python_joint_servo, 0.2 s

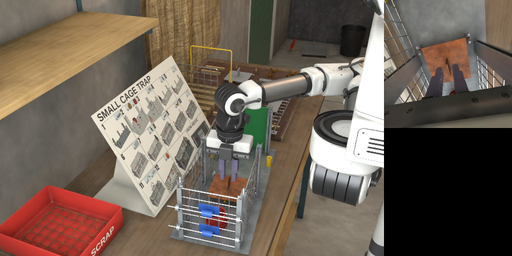R joints 97 98 -82 141 -79 89 -50, 514 -129 61, 0 0 -100, -100 -9 0, 20. Torso joints 573. Base. Camera 237 714 732, 35 -78 -51, -92 -40 -2
arm.servo_j([1.687, 1.707, -1.439, 2.462, -1.385, 1.546, -0.880])
arm.gripper.move(0.020)
torso.move(0.573)
base.move(0.000, 0.000, 0.000)

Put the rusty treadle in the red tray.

arm.servo_j([1.687, 1.702, -1.454, 2.465, -1.400, 1.539, -0.879])
